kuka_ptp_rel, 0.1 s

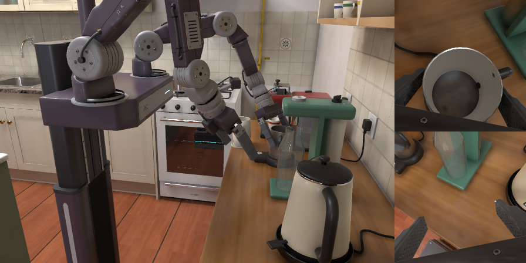R joints 7 34 138 121 30 11, 426 -118 204, 42 38 -82, 67 -74 0, 110. L joints 21 68 87 83 29 46, 570 249 93, 47 -34 -82, -59 -81 0, 110. Torso joints 880. Camera 474 -910 535, -19 92 -34, 98 20 0

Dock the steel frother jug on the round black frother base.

R: PTP_REL {A1 -0.05, A2 0.00, A3 -0.02, A4 0.03, A5 -0.02, A6 0.01}
R: GRIP(110.0)
L: PTP_REL {A1 0.02, A2 0.03, A3 -0.05, A4 -0.04, A5 0.02, A6 0.03}
